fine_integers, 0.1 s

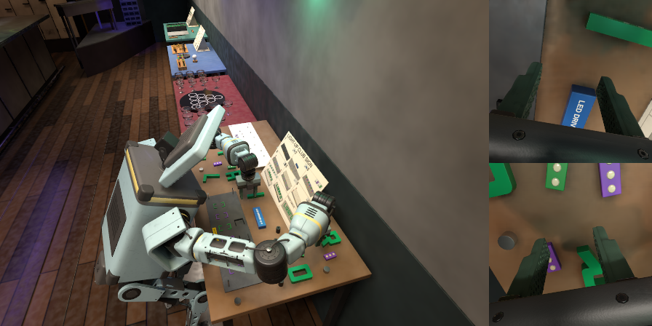R 575 -390 89, -1 0 -100, 20 98 -1, 46. L 455 -30 72, -1 0 -100, 97 -23 -1, 57. Base. Camera 34 -865 1018, 34 71 -62, 89 -45 -2
57454,-39001,8899,-3076,-31160,65,4599,45521,-3003,7243,-24563,-19469,75,5727,0,0,0

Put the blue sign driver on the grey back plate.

57447,-38942,8927,-3075,-31161,84,4599,45512,-2946,7246,-24571,-19475,82,5727,1104,-2113,-107
